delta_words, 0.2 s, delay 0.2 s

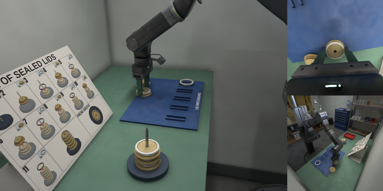R -17 435 951, -1 100 1, -40 0 -92, 62. Base. Camera 1226, -2 44 90, 100 4 0

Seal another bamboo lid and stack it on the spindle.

R right 1 up 15 tipaway 0 close 10 B500500500
